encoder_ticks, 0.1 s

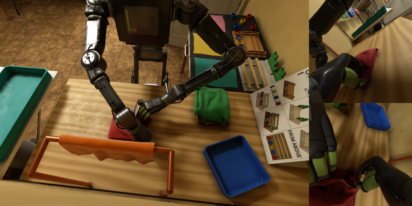R joints 73 -2 -83 40 84 -63 -31, 578 44 49, -9 -25 -97, 34 90 -26, 26, tips 15 26 124, 21 67 125, 4 68 125, -13 68 122, -28 70 109. L joints 66 48 -101 106 72 -8 -6, 440 46 50, 16 -36 -92, -39 84 -39, 27, tips 15 -26 124, 21 -67 126, 4 -68 126, -13 -68 122, -27 -70 110. Torso joints 444. Base. Camera 829 128 812, -51 -4 -86, -9 100 0
2879,2023,1109,2498,3006,1333,1691,26,15,26,124,21,67,125,4,68,125,-13,68,122,-28,70,109,2803,2594,900,3253,2862,1956,1974,27,15,-26,124,21,-67,126,4,-68,126,-13,-68,122,-27,-70,110,444,0,0,2048

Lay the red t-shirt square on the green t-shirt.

2889,2051,1117,2560,3005,1341,1722,26,15,26,124,21,67,125,4,68,125,-13,67,122,-28,70,109,2848,2606,895,3283,2849,1898,2021,27,15,-26,124,21,-68,126,4,-68,125,-13,-68,122,-27,-70,110,443,0,0,2048
